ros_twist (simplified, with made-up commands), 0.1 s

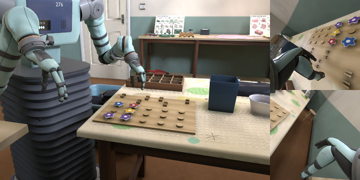R 420 -197 171, 0 0 -100, 100 0 0, 81, tips 13 -10 103, 18 89 104, 3 89 105. L 350 246 63, -1 -1 -100, -100 6 1, 27, tips 13 -11 105, 13 -67 106, 5 -36 62. Base. Camera 936 -476 364, -61 73 -32, 77 64 0

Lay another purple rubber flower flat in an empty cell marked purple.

right_twist: {linear: {x: 0.000, y: -0.003, z: -0.001}, angular: {x: 0.00, y: 0.00, z: 0.00}}
right_gripper: {position: 0.081}
right_thumb: {thumb_x: 0.000, thumb_y: 0.000, thumb_z: 0.000}
right_index: {index_x: 0.000, index_y: 0.000, index_z: 0.000}
right_middle: {middle_x: 0.000, middle_y: 0.000, middle_z: 0.000}
left_twist: {linear: {x: 0.094, y: -0.183, z: -0.008}, angular: {x: 0.03, y: -0.08, z: 0.15}}
left_gripper: {position: 0.027}
left_thumb: {thumb_x: 0.000, thumb_y: 0.000, thumb_z: 0.000}
left_index: {index_x: 0.000, index_y: 0.000, index_z: 0.000}
left_middle: {middle_x: 0.000, middle_y: 0.000, middle_z: 0.000}
cmd_vel: {linear: {x: 0.000, y: 0.000}, angular: {z: 0.00}}
